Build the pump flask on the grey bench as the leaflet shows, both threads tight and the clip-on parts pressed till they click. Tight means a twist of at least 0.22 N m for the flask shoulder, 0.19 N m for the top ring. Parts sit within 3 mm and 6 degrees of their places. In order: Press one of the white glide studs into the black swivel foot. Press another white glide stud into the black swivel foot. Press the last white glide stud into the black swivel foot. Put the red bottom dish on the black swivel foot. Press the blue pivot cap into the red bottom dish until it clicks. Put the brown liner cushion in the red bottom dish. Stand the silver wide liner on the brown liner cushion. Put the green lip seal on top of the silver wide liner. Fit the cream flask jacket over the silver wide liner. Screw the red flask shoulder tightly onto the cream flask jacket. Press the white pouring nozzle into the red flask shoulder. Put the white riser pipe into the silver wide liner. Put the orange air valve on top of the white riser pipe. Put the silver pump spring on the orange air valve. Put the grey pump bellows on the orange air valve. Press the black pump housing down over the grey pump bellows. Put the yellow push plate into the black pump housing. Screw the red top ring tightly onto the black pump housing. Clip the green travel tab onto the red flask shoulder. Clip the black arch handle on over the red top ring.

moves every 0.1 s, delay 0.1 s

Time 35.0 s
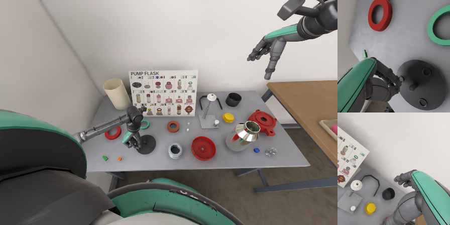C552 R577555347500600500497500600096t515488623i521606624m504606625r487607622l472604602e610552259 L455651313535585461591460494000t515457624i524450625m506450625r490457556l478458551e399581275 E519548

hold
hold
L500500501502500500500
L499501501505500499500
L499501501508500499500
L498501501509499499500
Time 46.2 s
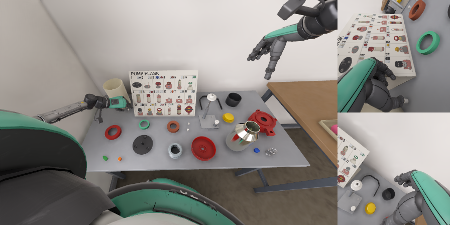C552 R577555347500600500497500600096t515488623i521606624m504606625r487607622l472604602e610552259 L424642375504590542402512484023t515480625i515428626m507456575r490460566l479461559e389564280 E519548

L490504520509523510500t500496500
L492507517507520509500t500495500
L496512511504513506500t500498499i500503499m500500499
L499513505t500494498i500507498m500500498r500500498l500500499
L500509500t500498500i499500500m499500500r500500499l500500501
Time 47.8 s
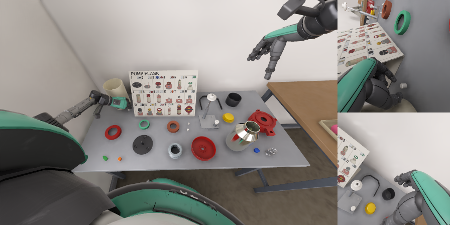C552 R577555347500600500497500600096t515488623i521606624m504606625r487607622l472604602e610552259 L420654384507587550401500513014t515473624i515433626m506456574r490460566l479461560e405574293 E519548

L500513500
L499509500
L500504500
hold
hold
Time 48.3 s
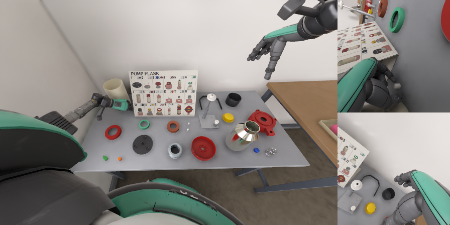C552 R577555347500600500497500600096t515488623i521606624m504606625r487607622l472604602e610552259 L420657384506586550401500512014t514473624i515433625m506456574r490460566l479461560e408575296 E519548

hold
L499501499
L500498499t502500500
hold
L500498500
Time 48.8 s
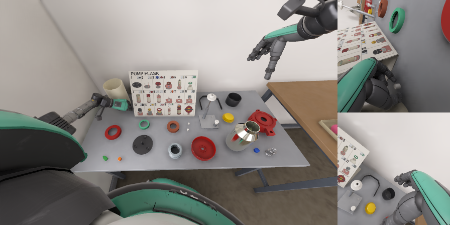C552 R577555347500600500497500600096t515488623i521606624m504606625r487607622l472604602e610552259 L420657384506587550401500512014t516473624i515433625m506456574r490460566l479461560e407575294 E519548

hold
Lt499496500i500505500
hold
Lt499496500i500506500
Lt500496500i501506500
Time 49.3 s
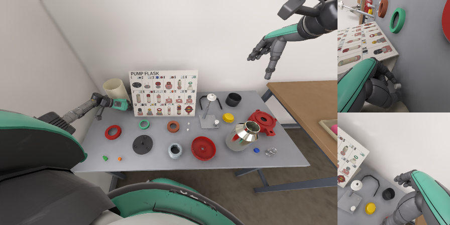C552 R577555347500600500497500600096t515488623i521606624m504606625r487607622l472604602e610552259 L420657384506587550401500512008t515470624i515437626m506457574r490460566l479461560e407575295 E519548

Lt500496500i501506500
Lt500496500i501506500
Lt500496500i501506500
Lt500497499i500505498r500500499l500500499
Lt501492497i501508496m500500497r500500497l500500497
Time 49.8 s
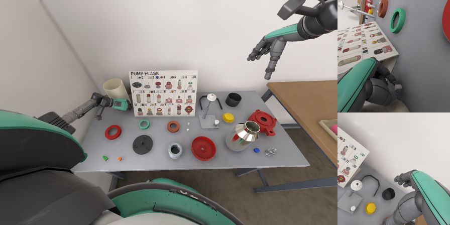C552 R577555347500600500497500600096t515488623i521606624m504606625r487607622l472604602e610552259 L420657384506587550401500512002t515467625i516444626m506457574r490460566l479461560e407575295 E519548

Lt501491497i501508496l501500497
Lt501490497i501509497m500500497r500500497l501499497
Lm500500497r500500497l501499497
Lm500500497r500500497
Lm500500497r500500497l500500498
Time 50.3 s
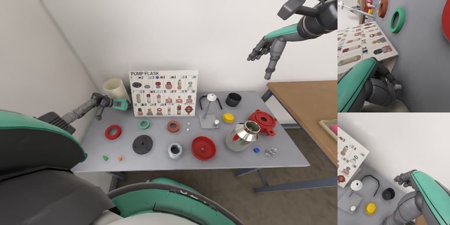C552 R577555347500600500497500600096t515488623i521606624m504606625r487607622l472604602e610552259 L420657384506587550401500512001t515466624i516444625m507456569r490460561l479460555e407575295 E519548

hold
L500498500m500500497r500499497l500500498
L500493500
L500488499m500500497l500499498
L500485499m500500497r500499499
L500485499
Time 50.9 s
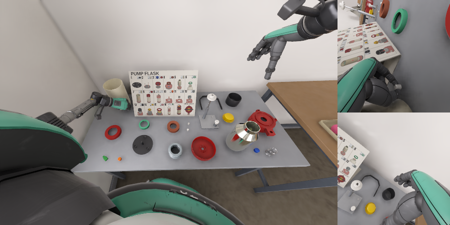C552 R577555347500600500497500600096t515488623i521606624m504606625r487607622l472604602e610552259 L420654384506587550401500512001t515466624i516444625m507456565r490459557l479460552e405574293 E519548

L500490500
L500496500m500499499r499499499l500499499
L500499500
hold
hold
L500493500
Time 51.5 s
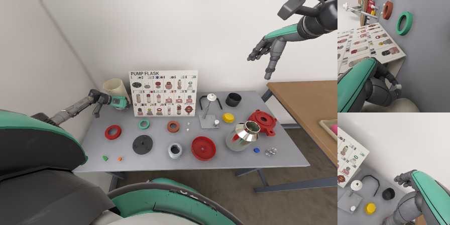C552 R577555347500600500497500600096t515488623i521606624m504606625r487607622l472604602e610552259 L420650384506587550401500512001t515466624i516444625m507455563r490458556l478458551e402572292 E519548

L500484500
L500468499
L500457496e476480486
L503448490
L506450482500498500500
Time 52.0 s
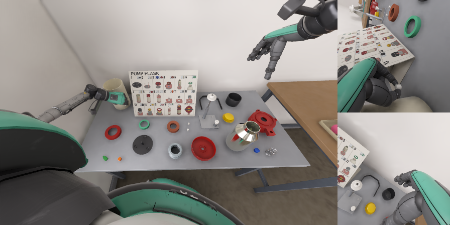C552 R577556347500600500497500600096t515488623i521606624m504606625r487607622l472604602e610552259 L420637383506587550401500512001t515466624i516444625m507455563r490458556l478458551e392564286 E519548

L509459476500489499500
L514471472500479498500e470420486
L520483468500472498500e485405499
L519491464500469500500
L518497459499468500500
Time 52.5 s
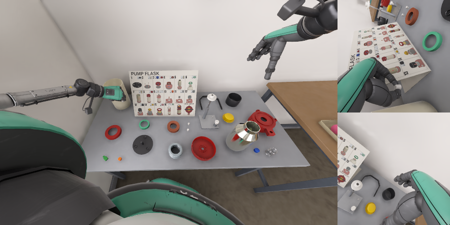C552 R577555347500600500497500600096t515488623i521606624m504606625r487607622l472604602e610552259 L427621370492586550402501483001t515466624i516444625m507455563r490458556l478458551e382527282 E519548

L518498457500468500500
L519499455500469500500
L519499455501469500500
L519499456501469500500t502491497i501508497r500499500
L518499457501468500500
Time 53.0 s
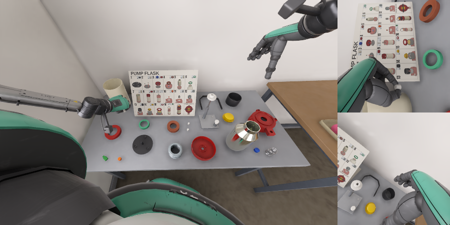C552 R577555347500600500497500600096t515488623i521606624m504606625r487607622l472604602e610552259 L435620348467586539425501434001t515466624i516444626m507455563r490458556l478458551e385516285 E519548

L518499459501469501500
L517499460501469501500
L514501464500469501500
L513504468500469500500
L513510471500472501500
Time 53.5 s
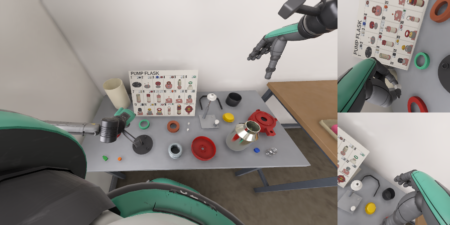C552 R577555347500600500497500600096t515488623i521606624m504606625r487607622l472604602e610552259 L444621328452586518468502405001t515466624i516444625m507455563r490457556l478458551e382555273 E519548

L513516473501476501500
L511530478501484501500
L509544483
L505553491
L502552496
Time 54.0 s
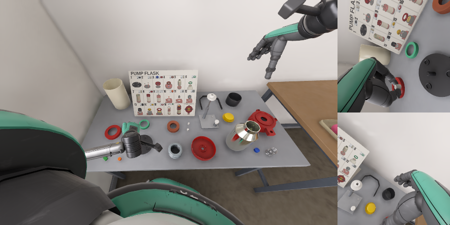C552 R577555347500600500497500600096t515488623i521606624m504606625r487607622l472604602e610552259 L449635315448585504496502400001t515466624i516444625m507455563r490457556l478458551e393579263 E519548

L501540500e509509496
L500526500
L500512501
hold
hold
